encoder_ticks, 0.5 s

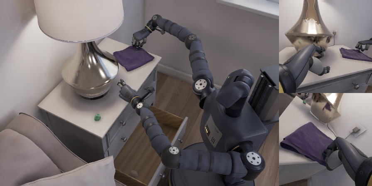R joints 59 108 -75 44 -18 80 93, 275 -768 753, 29 9 -95, 91 28 31, 0, tips 21 44 80, 17 48 125, 6 44 74, -10 40 66, -22 39 59. L joints 96 -16 -98 72 36 -11 108, 427 -403 809, -25 -76 -60, -69 58 -44, 58, tips 11 -22 124, 22 -104 125, 4 -87 125, -10 -43 56, -22 -42 51. Torso joints 374. Camera 692 661 2007, -19 -63 -75, -96 28 1
2725,3271,1192,2549,1839,2956,3106,0,21,44,80,17,48,125,6,44,74,-10,40,66,-22,39,59,3145,1868,932,2872,2453,1924,3276,58,11,-22,124,22,-104,125,4,-87,125,-10,-43,56,-22,-42,51,374

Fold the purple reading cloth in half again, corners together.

2715,3233,1205,2451,1833,3012,3084,0,21,44,80,17,48,124,6,44,74,-10,40,67,-22,39,59,3146,1866,931,2870,2455,1925,3276,58,11,-22,124,22,-106,124,4,-87,125,-10,-44,55,-22,-42,51,374
